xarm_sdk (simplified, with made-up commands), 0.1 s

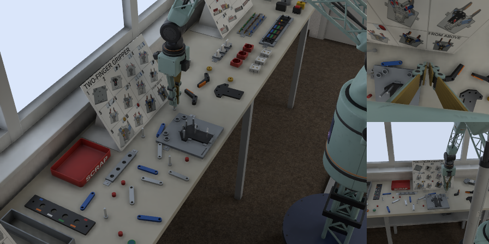R 768 134 854, 0 0 -100, -1 -100 0, 7. Base. Camera -1 1554 2105, 35 -68 -65, -89 -46 0
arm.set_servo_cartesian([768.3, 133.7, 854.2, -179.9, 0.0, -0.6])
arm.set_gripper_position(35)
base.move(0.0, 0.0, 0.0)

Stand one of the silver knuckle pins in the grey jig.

arm.set_servo_cartesian([768.2, 133.7, 854.4, -179.9, 0.0, -0.6])
arm.set_gripper_position(1)
base.move(0.0, -0.1, 0.0)
